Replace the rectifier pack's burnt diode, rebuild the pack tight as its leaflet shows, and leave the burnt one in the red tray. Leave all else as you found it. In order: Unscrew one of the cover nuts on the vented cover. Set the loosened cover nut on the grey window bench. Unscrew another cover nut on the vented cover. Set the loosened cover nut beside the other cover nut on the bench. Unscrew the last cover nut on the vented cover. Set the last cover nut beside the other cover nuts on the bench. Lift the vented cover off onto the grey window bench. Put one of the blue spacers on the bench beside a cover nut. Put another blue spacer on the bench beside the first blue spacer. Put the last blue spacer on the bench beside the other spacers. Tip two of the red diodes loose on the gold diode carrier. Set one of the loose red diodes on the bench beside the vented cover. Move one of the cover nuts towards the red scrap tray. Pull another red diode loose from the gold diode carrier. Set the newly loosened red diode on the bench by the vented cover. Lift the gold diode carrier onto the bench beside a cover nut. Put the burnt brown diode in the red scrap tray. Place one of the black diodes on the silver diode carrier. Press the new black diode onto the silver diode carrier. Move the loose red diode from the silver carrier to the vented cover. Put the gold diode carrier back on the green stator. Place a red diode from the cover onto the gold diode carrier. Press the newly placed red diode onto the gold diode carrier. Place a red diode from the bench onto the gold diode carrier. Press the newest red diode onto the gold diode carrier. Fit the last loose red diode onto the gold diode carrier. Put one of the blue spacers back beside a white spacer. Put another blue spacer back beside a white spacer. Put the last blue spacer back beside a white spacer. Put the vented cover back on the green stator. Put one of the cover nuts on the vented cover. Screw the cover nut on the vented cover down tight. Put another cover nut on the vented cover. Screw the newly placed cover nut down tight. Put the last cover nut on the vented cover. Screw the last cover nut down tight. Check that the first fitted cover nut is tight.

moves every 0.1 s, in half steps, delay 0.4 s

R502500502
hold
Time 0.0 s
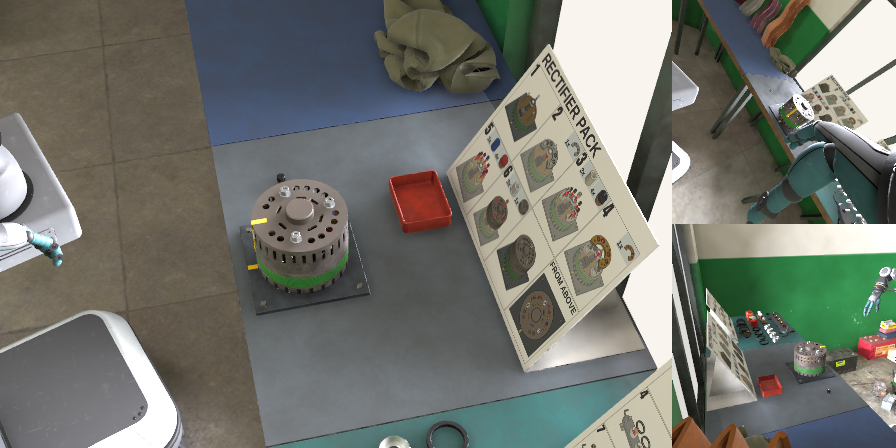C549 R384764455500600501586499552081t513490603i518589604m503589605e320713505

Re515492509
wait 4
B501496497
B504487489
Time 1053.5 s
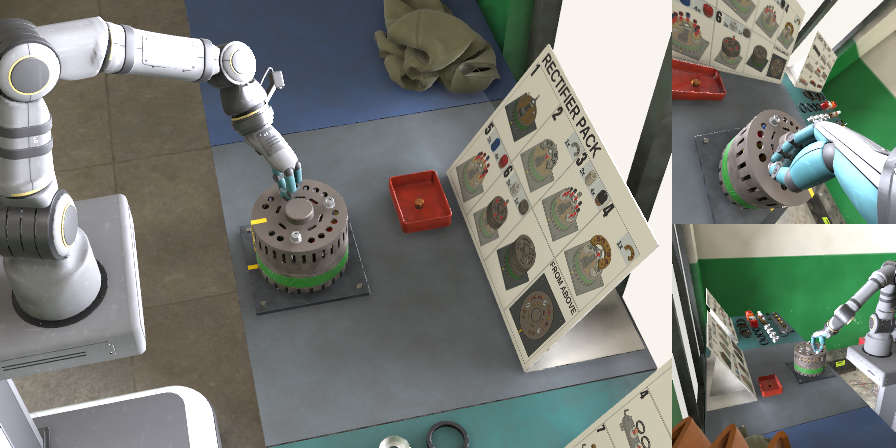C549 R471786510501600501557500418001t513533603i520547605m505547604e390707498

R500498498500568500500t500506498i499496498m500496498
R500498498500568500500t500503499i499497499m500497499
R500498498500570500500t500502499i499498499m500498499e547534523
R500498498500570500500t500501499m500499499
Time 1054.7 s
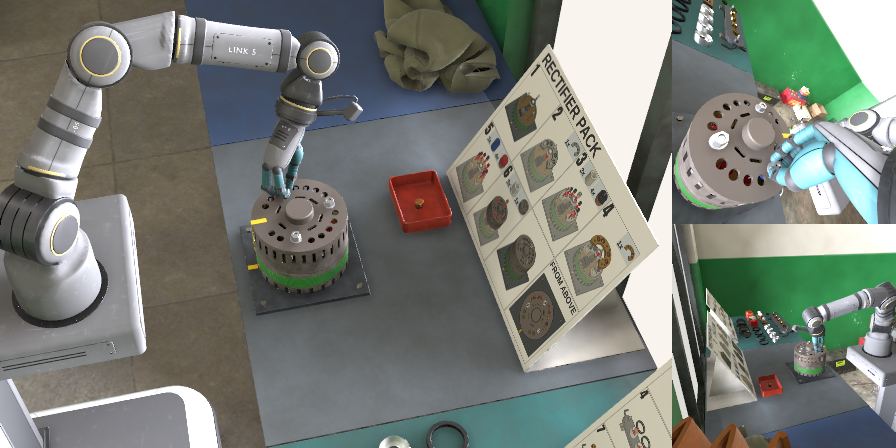C549 R470786511501600499438499422004t514532604i521548606m505548605e409726521

hold
Ri499498499m500498499
Rt500501500i500499500m500499500
Rt500499500i500501500m500501500
Rt500498500i500501500m500501500
R500500498t500497500i500502500m500502500
Rt500497500i500503500m500503500
Rt500494501i500508500m500507500
Ri500508499m500508499
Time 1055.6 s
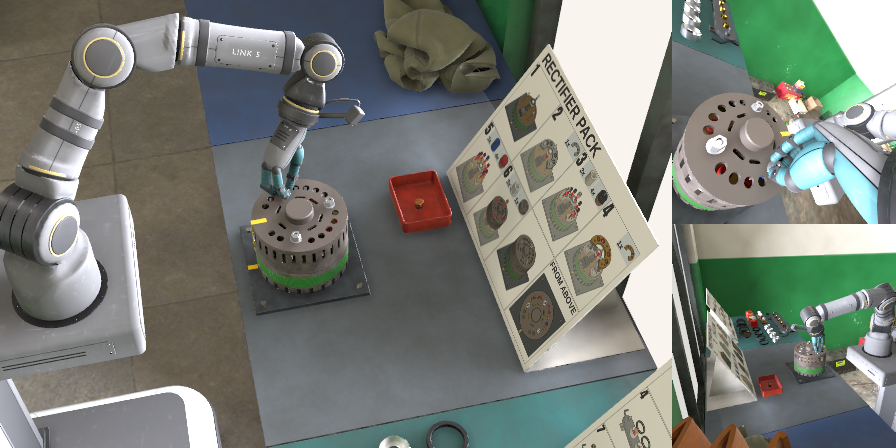C549 R470786511501600499434500425006t514531604i521549606m505549606e410726521

Rt499495501i499505500m501505500
Rt499497500i499501500m501501500
hold
hold
hold
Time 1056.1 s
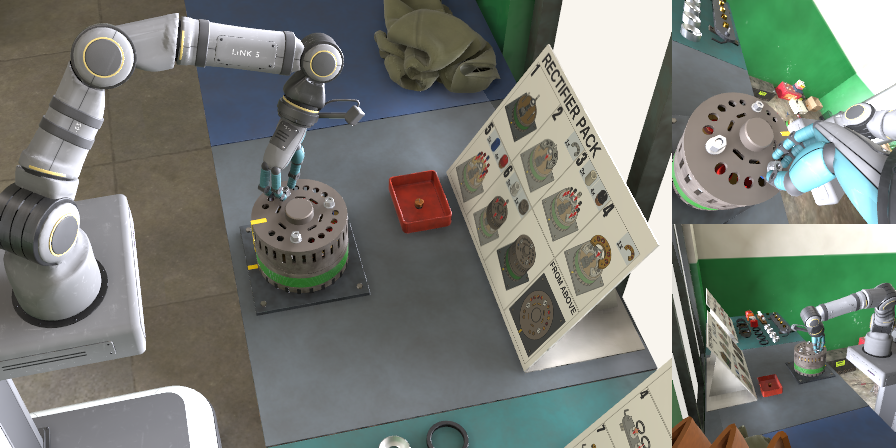C549 R470786511501600499434500425017t514526604i521555605m505555605e410726521

hold
R500494498500494500500
R500488498500488500500
R500482498500476500500e485484489
R500484498500460500500
R500488498500432500500
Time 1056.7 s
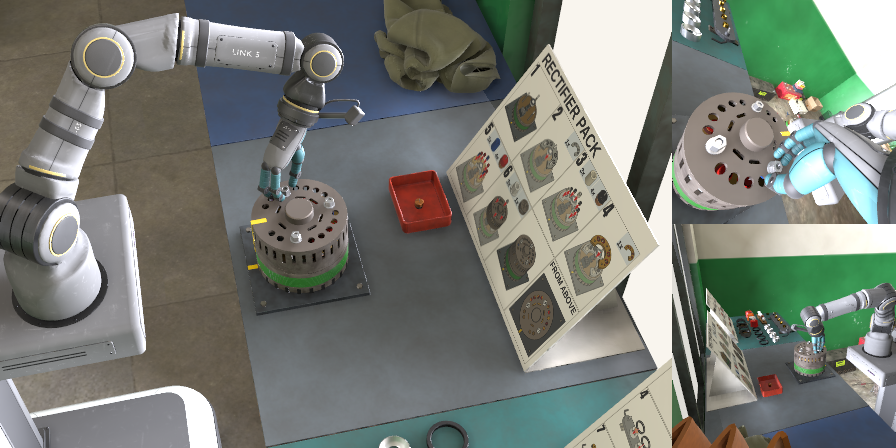C549 R470786511501600499434500424021t513523604i520556605m506556605e410726521

R500494498500404500500e437450472
R500496500500386500500
R500498500500380500500e432434424
R500500498500380500500
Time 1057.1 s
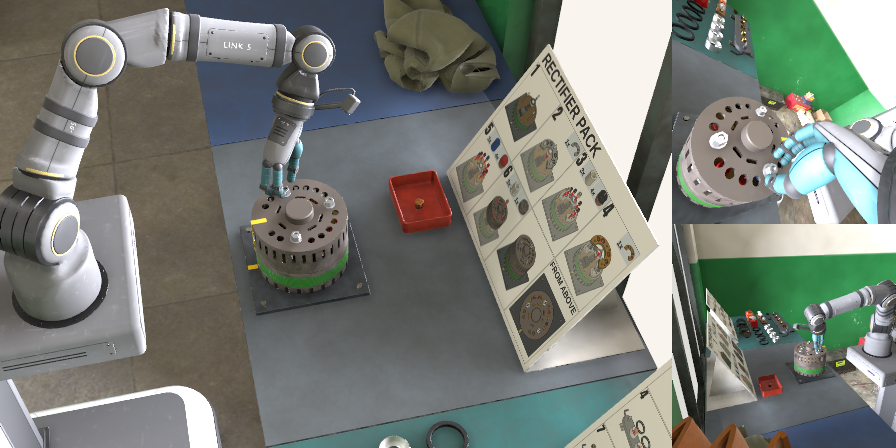C549 R470783510501600499450500413021t513523604i520556605m506556605e407724519

R500500498500380500500
R500500498500380500500
R500502500500382500500
R502502500502382500500e503492327
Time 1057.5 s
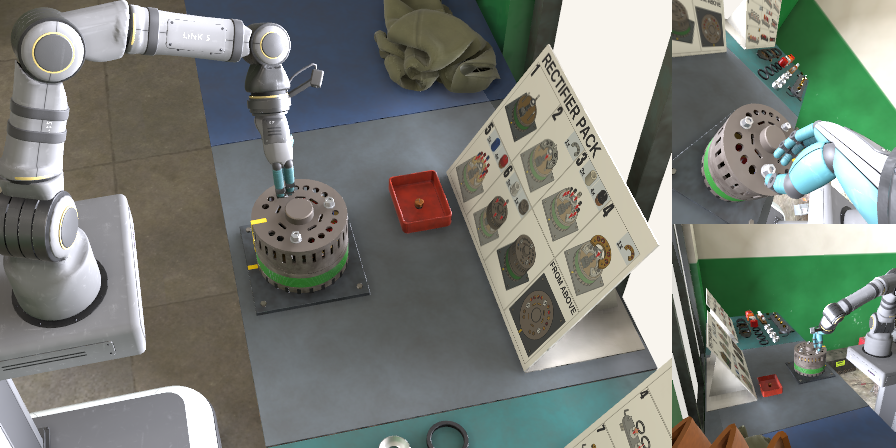C549 R470783510501600500519500402021t513523604i520556605m506556605e395714512

R502502500502382500500
R502498498502382498500
R500498498502382498500
R502498498502380500500
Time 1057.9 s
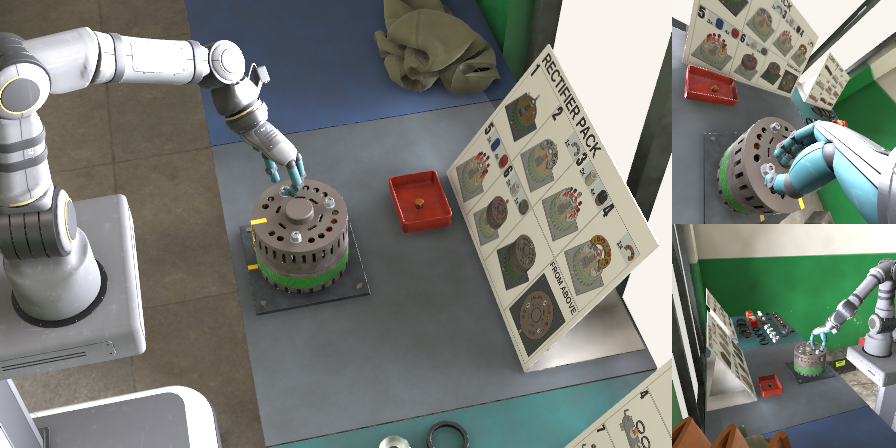C549 R471783510500600500582500443021t513523604i520556605m506556605e389705486

R502498498500380500500
R504500498500380500500
R504502498500382500500
R502502500500380500500
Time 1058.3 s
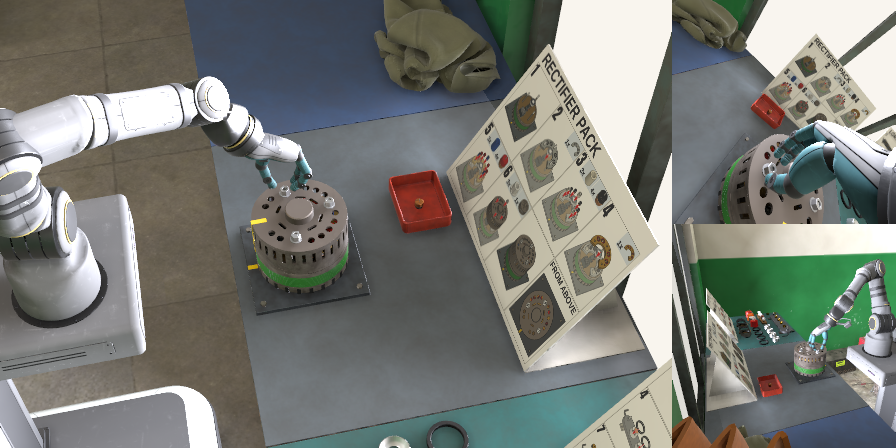C549 R471783511500600501599500515021t513523604i520556605m506556605e390709456

R502502500500380500500
R502500500500380500500
R502502500500380500500e598584532
R500500500500378500500
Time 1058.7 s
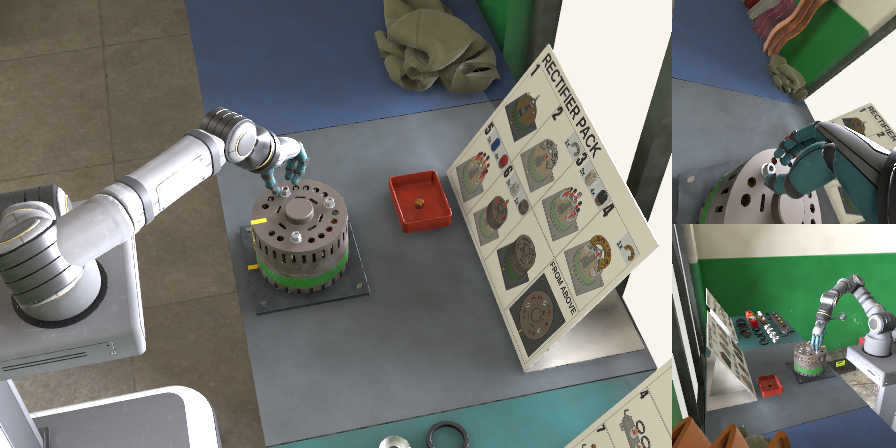C549 R471783511499600501553500585021t513523604i520556605m506556605e407737429

R500500500500378500500
R502498500500380500500
R502498500500380500500
R502498500498380500500e552468595
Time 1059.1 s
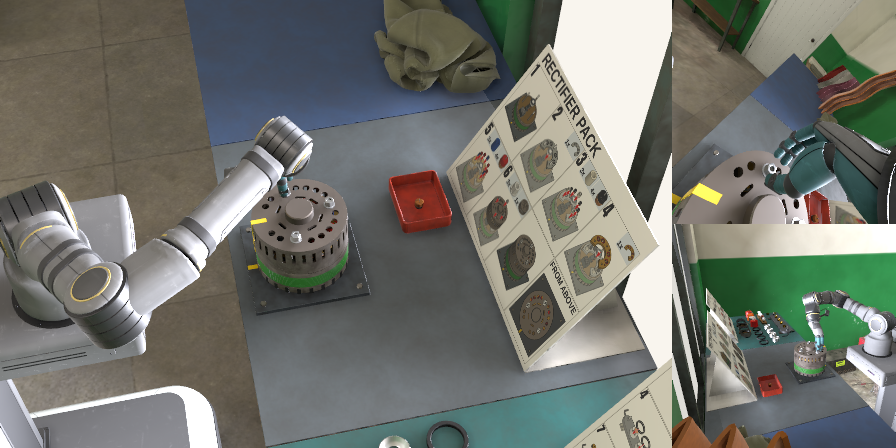C549 R471783512499600500479499598021t513523604i520556605m506556605e424754433

R500498500498386498500e534440593
R500498500498408498500e516440575
R500500500500436498500e507460552
R502506500500460498500
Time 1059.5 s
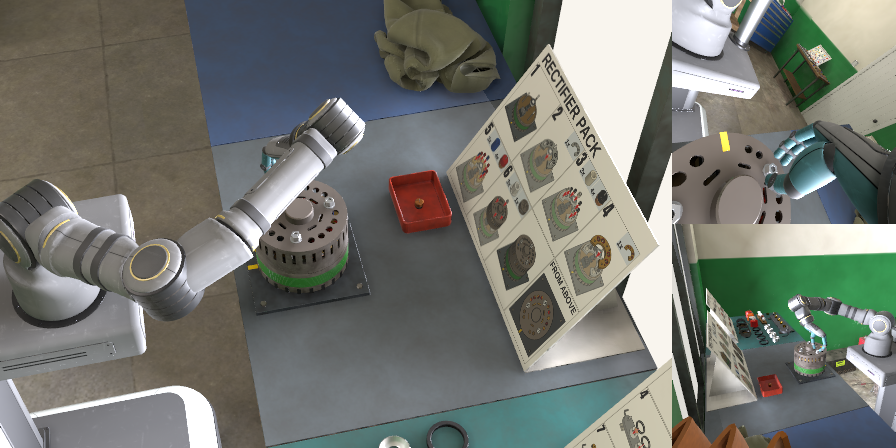C549 R470783512498600501422498563021t513523604i520556605m506556605e435757444

R502510500500476498500e502486518
R502510498498488500500
R500508498e496486504
hold
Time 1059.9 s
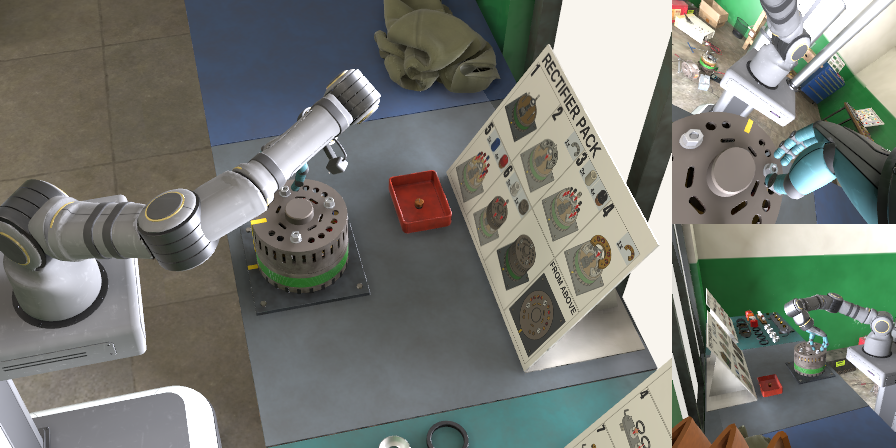C549 R470784511499600500401499513021t513523604i520556605m506556605e440748458

R500502500500500498500
R500500500
hold
hold
